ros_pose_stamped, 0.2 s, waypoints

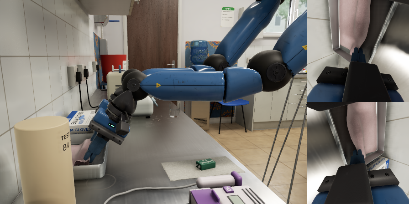R 749 -73 38, 57 9 -82, 82 1 57, 2. L 749 62 40, 57 0 -82, -82 0 -57, 2. Camera 660 642 298, -14 -97 -20, -99 14 -1
right_pose: {position: {x: 0.7487, y: -0.0725, z: 0.0382}, orientation: {x: 0.661, y: 0.687, z: 0.242, w: 0.180}}
right_gripper: {position: 0.0021}
left_pose: {position: {x: 0.7492, y: 0.0619, z: 0.0395}, orientation: {x: -0.675, y: 0.673, z: -0.213, w: 0.212}}
left_gripper: {position: 0.0021}

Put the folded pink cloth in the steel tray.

right_pose: {position: {x: 0.7541, y: -0.0729, z: 0.0418}, orientation: {x: 0.662, y: 0.687, z: 0.242, w: 0.180}}
right_gripper: {position: 0.0181}
left_pose: {position: {x: 0.7546, y: 0.0616, z: 0.0431}, orientation: {x: -0.676, y: 0.673, z: -0.212, w: 0.212}}
left_gripper: {position: 0.0181}
